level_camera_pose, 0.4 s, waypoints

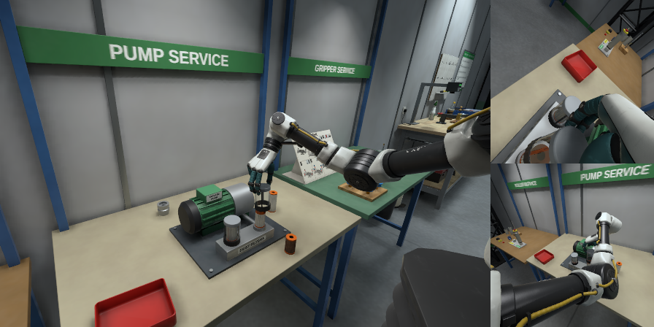R 74 378 762, 0 100 0, -67 0 -74, 49, tips 15 11 124, 24 75 125, 6 75 125, -10 43 56, -22 42 51. Base. Camera 593, 1 35 94, 100 -4 0
R518594440500600500433500426049t500500500i500500500m500500500r500500500l500500500 B500500500

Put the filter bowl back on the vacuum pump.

R518604439495600504444500417035t502534493i498483496m500483495
